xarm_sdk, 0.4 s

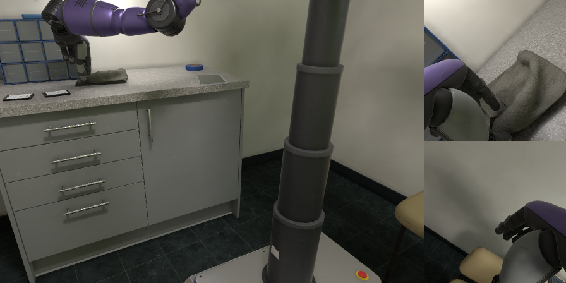R 660 79 1328, 0 0 -100, 100 0 0, 168, tips 26 -18 216, 37 182 218, 7 183 219, -22 184 213, -49 181 180. L -529 959 961, 4 13 -99, -31 -94 -14, 31, tips 26 -43 218, 30 -125 220, 8 -76 130, -17 -70 115, -38 -69 104. Camera -663 -636 1231, 43 82 -39, 89 -46 0
right.set_servo_cartesian([660.0, 78.6, 1327.9, -180.0, 0.0, 90.0])
right.set_gripper_position(850)
right.move_thumb(26.2, -18.5, 216.2)
right.move_index(36.9, 182.4, 218.3)
right.move_middle(6.9, 183.1, 219.3)
right.move_ring(-21.9, 183.8, 212.8)
right.move_little(-49.1, 180.7, 180.0)
left.set_servo_cartesian([-529.4, 958.8, 960.7, -172.2, 0.0, -18.0])
left.set_gripper_position(159)
left.move_thumb(26.1, -43.0, 217.7)
left.move_index(30.3, -125.2, 219.5)
left.move_middle(7.9, -75.9, 129.6)
left.move_ring(-17.2, -70.4, 115.5)
left.move_little(-37.6, -68.5, 104.3)

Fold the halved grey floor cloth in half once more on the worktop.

right.set_servo_cartesian([659.8, 78.2, 1328.1, -180.0, 0.0, 90.0])
left.set_servo_cartesian([-529.9, 958.1, 960.8, -172.2, 0.1, -17.9])
left.set_gripper_position(122)
left.move_thumb(26.2, -49.3, 217.7)
left.move_index(27.5, -121.5, 219.7)
left.move_middle(8.9, -75.8, 129.6)
left.move_ring(-17.3, -70.5, 115.9)
left.move_little(-36.8, -68.6, 104.2)
